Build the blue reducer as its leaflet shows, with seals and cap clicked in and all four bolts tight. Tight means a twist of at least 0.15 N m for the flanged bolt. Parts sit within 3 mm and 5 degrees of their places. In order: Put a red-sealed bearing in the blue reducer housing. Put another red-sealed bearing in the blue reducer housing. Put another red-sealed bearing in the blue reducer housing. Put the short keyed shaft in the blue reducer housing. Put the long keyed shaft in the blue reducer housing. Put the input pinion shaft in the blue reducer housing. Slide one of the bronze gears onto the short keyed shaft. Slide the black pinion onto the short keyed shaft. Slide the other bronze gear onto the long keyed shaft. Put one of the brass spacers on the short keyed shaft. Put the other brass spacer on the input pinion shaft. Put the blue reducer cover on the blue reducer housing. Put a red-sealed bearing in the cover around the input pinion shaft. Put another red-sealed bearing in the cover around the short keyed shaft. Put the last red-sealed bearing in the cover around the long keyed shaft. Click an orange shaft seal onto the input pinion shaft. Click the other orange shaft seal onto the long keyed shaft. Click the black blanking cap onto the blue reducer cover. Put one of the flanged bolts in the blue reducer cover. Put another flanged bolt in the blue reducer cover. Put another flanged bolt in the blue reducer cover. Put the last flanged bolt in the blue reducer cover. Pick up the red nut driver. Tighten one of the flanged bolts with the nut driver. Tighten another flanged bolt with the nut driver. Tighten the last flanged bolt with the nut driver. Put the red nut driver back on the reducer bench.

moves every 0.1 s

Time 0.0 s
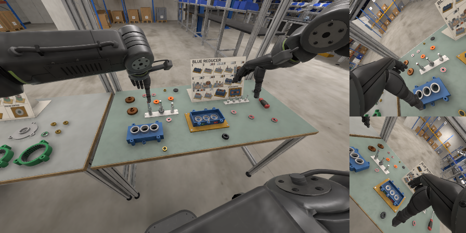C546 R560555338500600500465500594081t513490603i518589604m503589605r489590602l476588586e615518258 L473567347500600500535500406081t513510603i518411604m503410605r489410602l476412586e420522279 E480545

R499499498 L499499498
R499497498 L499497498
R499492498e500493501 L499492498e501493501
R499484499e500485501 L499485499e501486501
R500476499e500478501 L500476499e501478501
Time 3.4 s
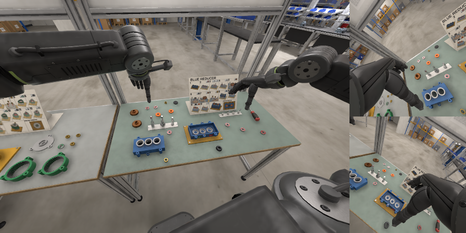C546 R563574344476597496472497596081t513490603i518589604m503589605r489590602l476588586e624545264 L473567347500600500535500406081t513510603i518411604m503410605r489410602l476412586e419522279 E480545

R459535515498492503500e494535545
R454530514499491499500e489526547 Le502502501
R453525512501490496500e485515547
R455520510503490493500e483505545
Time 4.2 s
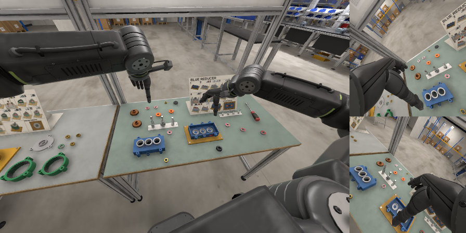C546 R538590352487599493454500589081t513490603i518589604m503589605r489590602l476588586e616554290 L473567347500600500535500406081t513510603i518411604m503410605r489410602l476412586e420522279 E480545

R490501507506496488500e487477518
R495500505505497491500e490481512
R497499503504499493500
hold
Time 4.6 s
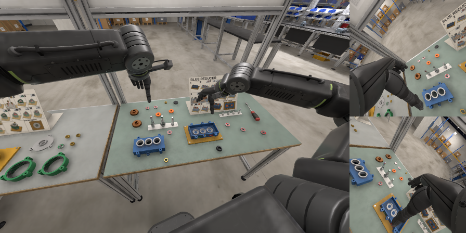C546 R536590355498600499450500587081t513490603i518589604m503590605r489590602l476588586e612547295 L473567347500600500535500406081t513510603i518411604m503410605r489410602l476412586e420522279 E480545

hold
hold
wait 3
R499499497
hold
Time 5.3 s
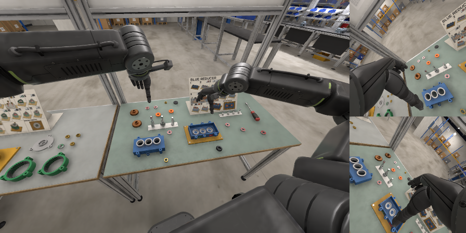C546 R536590355500600500450500587081t513490603i518589604m503590605r489590602l476588586e612546296 L473567347500600500535500406081t513510603i518411604m503410605r489410602l476412586e420522279 E480545

R499498497
hold
hold
hold
hold
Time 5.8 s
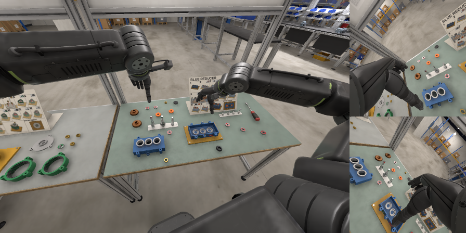C546 R536590355500600500450500587081t513490603i518589604m503590605r489590602l476588586e612546296 L473567347500600500535500406081t513510603i518411604m503410605r489410602l476412586e420522279 E480545

Lr500501500
Li501500500m501500500r500517501l501507503
Li502500500r501544490l503531505
Lm502500500r502552464l506551488
Lr502535457l505544464
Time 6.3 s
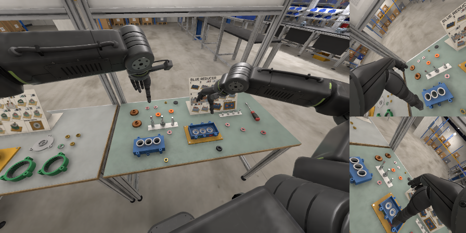C546 R536590355500600500450500587081t513490603i518589604m503589605r489590602l476588586e612546296 L473567347500600500535500406081t513510603i519411604m505410605r490456589l478447589e420522279 E480545

Ll504520461
Ll500502478
Ll500499493
Lr500499496l500500498
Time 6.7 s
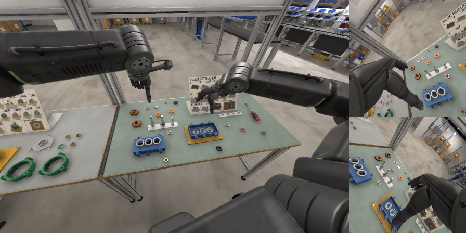C546 R536590355500600500450500587081t513490603i518589604m503590605r489590602l476588586e612546296 L473567347500600500535500406081t513511603i520411604m506410605r492467559l482467552e420522279 E480545

Rr500499500
Ri501500500m501500500r500483501l501493503 Lr500500498
Ri502500500r501456489l503469505 Lr500500499
Rm502500500r502448464l506449488
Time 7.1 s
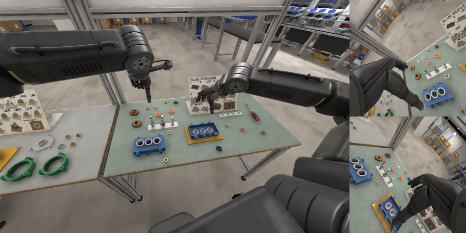C546 R536590355500600500450500587081t513490603i519589604m504589605r490567602l478576590e612546296 L473567347500600500535500406081t513511603i520411604m506410605r492467556l482467550e420522279 E480545

Rr502466456l505456464
Rr501489468l504480461
Rl500498478
Rr500500496l500501493
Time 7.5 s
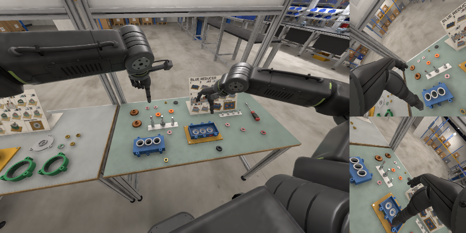C546 R536590355500600500450500587081t513489603i520589604m505589605r491533557l482533552e612546296 L473567347500600500535500406081t513511603i520411604m506410605r492466555l482467550e420522279 E480545

R499501499t500502501i500495501m500497500l500500498
R497511502500499500500t500508501i500489501m500492500
R496524505t500511501i500486501m500488500
R493539510t500512500i500488500m500488500
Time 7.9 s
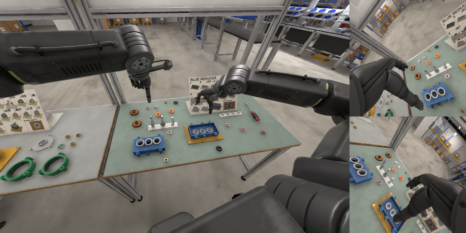C546 R535593356500600500450500586070t513497605i520578606m505582605r492533556l482533550e611547297 L473567347500600500535500406081t513511603i520411604m506410605r492466555l482467550e420522279 E480545

R492552514t500512500i500496500m500488500
R490559516500499500500t500505500i500496500m500495500e483511523
R490563517t500503500i501500500e482516524
R490564517t500510500i500496500m500497500r500501499l500500499e480518525
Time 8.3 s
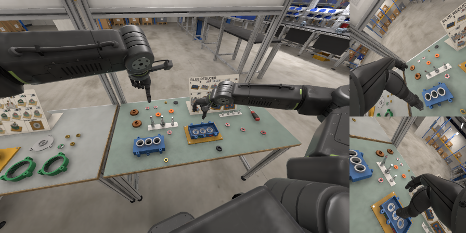C546 R532611361501600499449501586053t513506604i520571606m505572605r492533556l482533550e607549303 L473567347500600500535500406081t513511603i520411604m506410605r492466555l482467550e420522279 E480545

R490564517501499501500t500502500i500499500m500498500r500500499e475517527
R490564517t500508500i500496500m500495500r500500499
R490562516t500497500i500499500m500499500l501500500
R491557514501499500500
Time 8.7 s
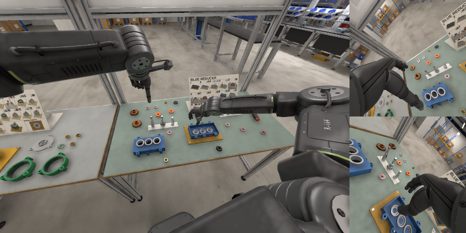C546 R529632368500600499448501585043t513513605i520568606m505568605r492534555l482533550e599555311 L473567347500600500535500406081t513511603i520411604m506410605r492466555l482467550e420522279 E480545

R492548512i500501500r500500501
R494536509501499500500m500501500
R496525506
hold
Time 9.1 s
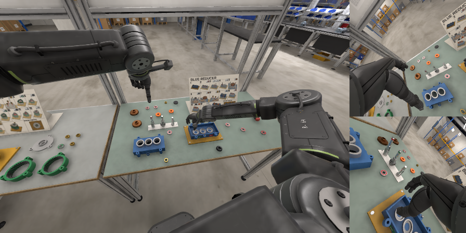C546 R527646371500600499447501585048t513509605i520569606m505569605r492534556l482533550e592561316 L474567347500600500535500406081t513511603i520411604m506410605r492466555l482467550e420522279 E480545

R498506500
hold
hold
hold
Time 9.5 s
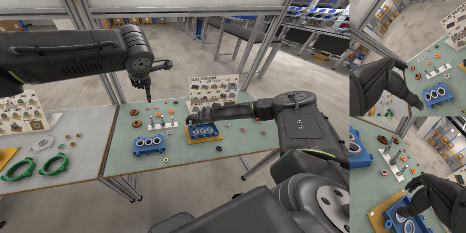C546 R527647372500600500447500585048t513509605i520569606m505569605r492534556l482533550e591562317 L474567347500600500535500406081t513511603i520411604m506410605r492466555l482467550e420522279 E480545

R500499499
B502499497
B510494488
B520488475
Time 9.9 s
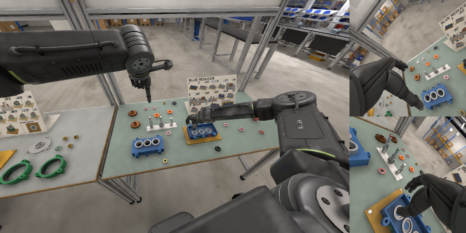C545 R527647373500600500447500585048t513509605i520569606m505569605r492534556l482533550e591562318 L474566347500600500535500406081t513511603i520411604m506410605r492466555l482467550e420522279 E480545

B529481463
B537476452
B543472445
B547470440
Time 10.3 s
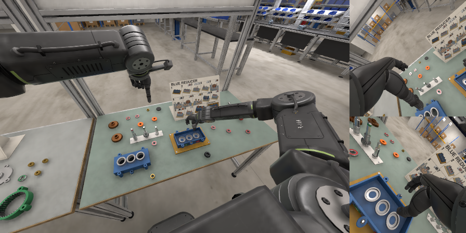C546 R527648372500600499447501585048t513509605i520569606m505569605r492534556l482533550e589562315 L474567347500600499535499406081t513511603i520411604m506410605r492466555l482467550e419522274 E480545

B547468438
B546469440
B542472446
B536477453
